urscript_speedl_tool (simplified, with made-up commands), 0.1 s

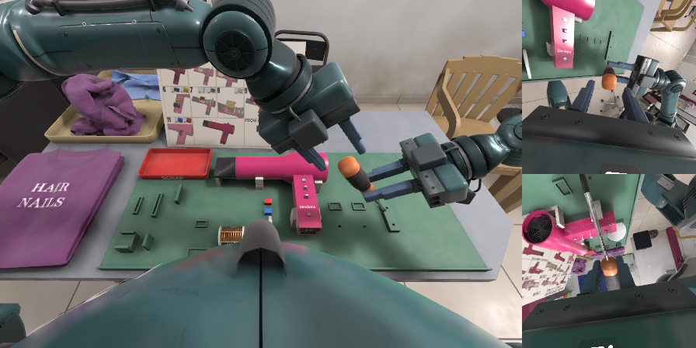R 194 326 228, -83 55 0, 0 0 -100, 26. L 115 238 228, 64 77 0, 77 -64 -1, 51. Base. Head 0 52. Camera 509, 0 78 62, 100 0 0

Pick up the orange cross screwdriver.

right: speedl(in_tool([0.000, 0.000, 0.000, 0.00, 0.00, 0.00]), a=5)
right: rq_move(255)
left: speedl(in_tool([0.001, -0.003, 0.128, 0.00, 0.00, 0.00]), a=5)
left: rq_move(138)
set_base([0.000, 0.000, 0.00])
set_head([0.00, 0.00])
